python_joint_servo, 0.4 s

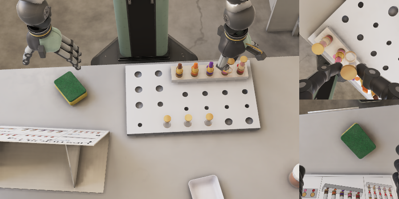R joints -34 142 36 124 -57 27 73, 450 -250 1077, 0 0 -100, 0 100 0, 126, tips 0 -75 145, 23 74 147, 0 74 147, -23 74 147. L joints 128 46 -124 119 -76 20 -67, 460 262 1051, -3 4 -100, 72 -70 -5, 17, tips 0 18 145, 23 -90 139, 0 -16 146, -23 -87 140. Torso joints 764. Base. Camera 1197 31 2255, -46 0 -89, 3 100 -2
right.servo_j([-0.587, 2.476, 0.626, 2.159, -0.989, 0.480, 1.276])
right.gripper.move(0.126)
right.move_thumb(0.000, -0.075, 0.145)
right.move_index(0.023, 0.074, 0.147)
right.move_middle(0.000, 0.074, 0.147)
right.move_ring(-0.023, 0.074, 0.147)
left.servo_j([2.229, 0.800, -2.166, 2.069, -1.324, 0.354, -1.175])
left.gripper.move(0.017)
left.move_thumb(0.000, 0.018, 0.145)
left.move_index(0.023, -0.090, 0.139)
left.move_middle(0.000, -0.016, 0.146)
left.move_ring(-0.023, -0.087, 0.140)
torso.move(0.764)
base.move(0.000, 0.000, 0.000)

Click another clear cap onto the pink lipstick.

right.servo_j([-0.588, 2.478, 0.626, 2.157, -0.989, 0.480, 1.275])
left.servo_j([2.272, 0.846, -2.176, 2.188, -1.324, 0.358, -1.107])
left.gripper.move(0.002)
left.move_thumb(0.000, 0.015, 0.144)
left.move_index(0.023, -0.087, 0.141)
left.move_middle(0.000, -0.010, 0.145)
left.move_ring(-0.023, -0.085, 0.141)
